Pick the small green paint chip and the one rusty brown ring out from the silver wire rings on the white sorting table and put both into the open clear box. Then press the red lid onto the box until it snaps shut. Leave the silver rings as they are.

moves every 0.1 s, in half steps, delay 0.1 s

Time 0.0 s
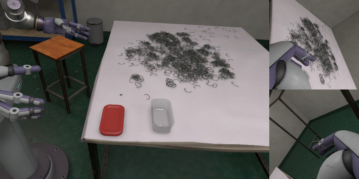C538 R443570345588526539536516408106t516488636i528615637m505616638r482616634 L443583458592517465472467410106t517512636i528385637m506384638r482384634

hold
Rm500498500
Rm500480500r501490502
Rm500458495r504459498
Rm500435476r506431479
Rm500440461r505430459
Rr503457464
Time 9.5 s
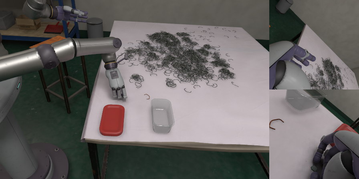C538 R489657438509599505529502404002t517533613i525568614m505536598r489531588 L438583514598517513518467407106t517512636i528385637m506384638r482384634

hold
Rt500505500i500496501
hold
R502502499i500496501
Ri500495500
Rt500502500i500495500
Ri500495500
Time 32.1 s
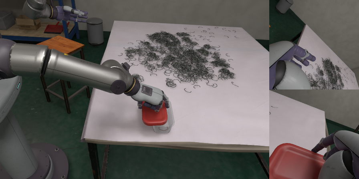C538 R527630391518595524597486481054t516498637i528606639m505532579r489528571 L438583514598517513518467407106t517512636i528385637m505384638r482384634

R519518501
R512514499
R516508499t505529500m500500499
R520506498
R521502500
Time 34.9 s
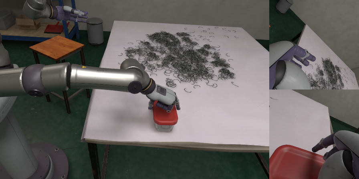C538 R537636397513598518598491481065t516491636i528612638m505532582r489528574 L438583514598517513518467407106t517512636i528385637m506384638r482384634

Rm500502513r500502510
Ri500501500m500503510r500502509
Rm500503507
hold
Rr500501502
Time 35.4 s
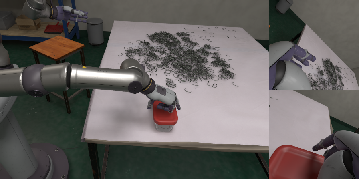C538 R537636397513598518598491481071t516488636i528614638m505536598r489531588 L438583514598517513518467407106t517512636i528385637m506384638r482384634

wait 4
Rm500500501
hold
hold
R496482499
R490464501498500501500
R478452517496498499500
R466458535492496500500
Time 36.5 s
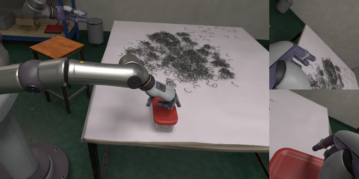C538 R535630398513598516598490482071t516488636i528614638m505536599r489531588 L438583514598517513518467407106t517512636i528385637m505384638r482384634

R458470558487492499500
R456492571483490499500
R456500577482490497500
R458502577483492499500
R474520560487494499500
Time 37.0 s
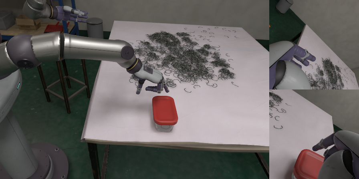C538 R523626416514599503599486491071t516488636i528614638m505536599r489531588 L438583514598517513518467407106t517512636i528385637m506384638r482384634

R489542543492496500500
R500550521
R504546507498498501500
R503538495
R500532492500500500500
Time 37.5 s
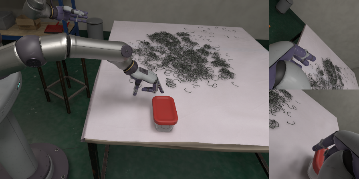C538 R522638421514599499599486494071t516488636i528614638m505536599r489531588 L438583514598517513518467407106t517512636i528385637m505384638r482384634

R501516487
R500506485
R500498485
R499500488
hold
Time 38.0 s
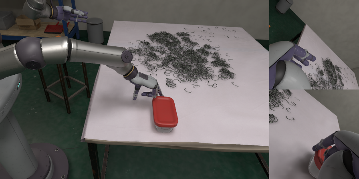C538 R522640417514599500599486494071t516488636i528614638m506536599r489531588 L438583514598517513518467407106t517512636i528385637m505384638r482384634

R500496500
R501486510
R504474513
R512464497504502501500
R521458471509504502500
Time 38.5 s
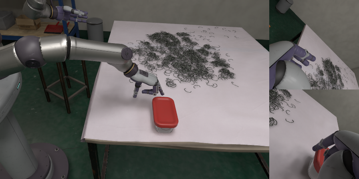C538 R523635418514599501599486493071t516488636i528614638m506536599r489531588 L438583514598517513518467407106t517512636i528385637m506384638r482384634

R534466446513506501500
R543484431515508502500
R545490425518510503500
R542492430517510501500
R536492444513508501500
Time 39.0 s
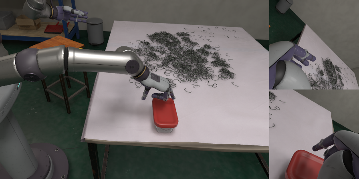C538 R534629402512598513598490484071t516488636i528614638m505536599r489531588 L438583514598517513518467407106t517512636i528385637m505384638r482384634

R524496462508504500500
R511498482504502499500
R505500494502502499500
hold
hold
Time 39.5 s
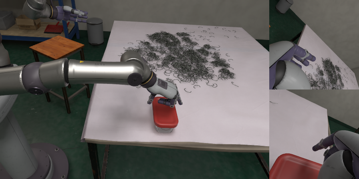C538 R537628397512598517598491481071t516488636i528614638m505536599r489531588 L438583514598517513518467407106t517512636i528385637m505384638r482384634

R498500501500506500500
R498500501498512499500
R496500501498518499500
R492500502498524499500
R492500502497526497500
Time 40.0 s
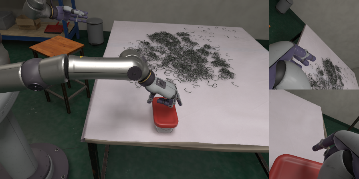C538 R536629397515598514594490468071t516488636i528614638m506536599r489531588 L438583514598517513518467407106t517512636i528385637m506384638r482384634

R493500504497526497500
R488502501496526495500
R482504503496520493500
R475508499494502493500
R466514499494484493500
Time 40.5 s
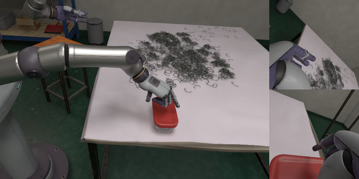C538 R533630397523597508587483453071t516488636i528614638m505536599r489531588 L438583514598517513518467407106t517512636i528385637m506384638r482384634

R460516499493476492500
R459518501494474493500
R463520500494476495500
R466524499494480495500
R479530500497488497500
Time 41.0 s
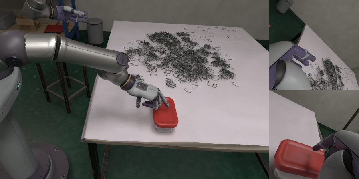C538 R523635397528596508593475475071t516488636i528614638m506536599r489531588 L438583514598517513518467407106t517512636i528385637m505384638r482384634

R490532501
R494530500
R494524500
R494522500500500500500
R491526498
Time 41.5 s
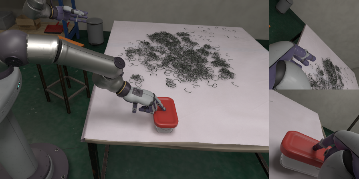C538 R521641397530595509593473477073t516488636i529617636m505536599r489531588 L437583514598517513518467407106t517512636i528385637m506384638r482384634

hold
Ri499494502
hold
Ri499492503
R495518497i499491503
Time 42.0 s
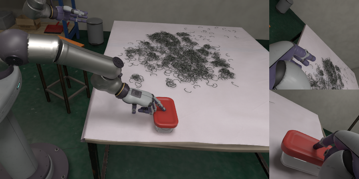C538 R521641397531595509593472477074t516487636i529619636m506536599r489531588 L437583514598517513518467407106t517512636i528385637m506384638r482384634

R495522497i499490503
R493526498
R491528496i499489504
R491530496i499487504
Ri499485505
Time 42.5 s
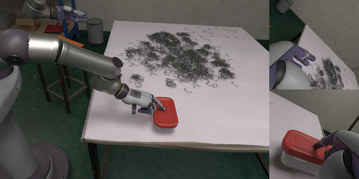C538 R521642397533594509593470477074t516487635i529620635m505536599r489531588 L437583514598517513518467407106t517512636i528385637m505384638r482384634

Ri498484505
Ri498483505
Ri498483505
R493524498i498482505
R506502498i498481505
R519476501i498481505
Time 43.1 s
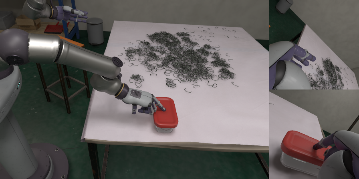C538 R522641397532594509593470477071t516487636i528614638m505536599r489531588 L437583514598517513518467407106t517512636i528385637m506384638r482384634

R517456501
R506444500i499493501
R484440494i501509498
R461442488502502499500i501514497
R439450476502504493500i501513497
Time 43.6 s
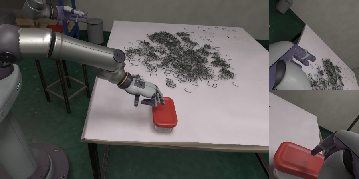C538 R520627396530595509593473476068t516487636i528607639m506536599r489531588 L438583514598517513518467407106t517512636i528385637m506384638r482384634

R425464463502506491500
R417472457501510489500
R419480457501510489500
R427482463499508490500
R436484466500508492500
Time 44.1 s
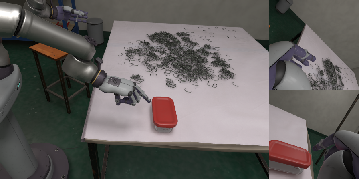C538 R500619385540591508588464469071t516487636i528614638m506536599r489531588 L438583514598517513518467407106t517512636i528385637m505384638r482384634

R454490476500506494500
R470494484501504496500
R485498492
hold
hold
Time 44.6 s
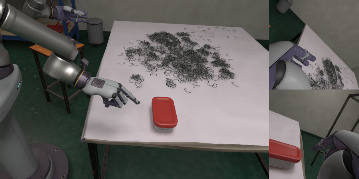C538 R493617381544590507586461466071t516487636i528614638m505536599r489531588 L438583514598517513518467407106t517512636i528385637m505384638r482384634

hold
hold
hold
hold
hold
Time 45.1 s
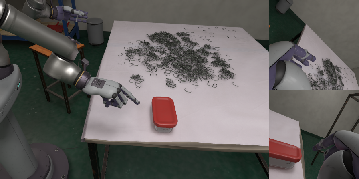C538 R493617381544590507586461466071t516487636i528614638m505536599r489531588 L438583514598517513518467407106t517512636i528385637m506384638r482384634

hold
hold
hold
hold
hold
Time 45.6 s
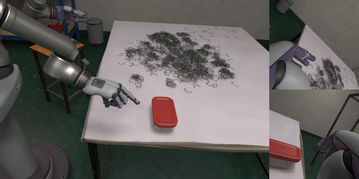C538 R493617381543590507586461466071t516487636i528614638m505536599r489531588 L438583514598517513518467407106t517512636i528385637m506384638r482384634

done
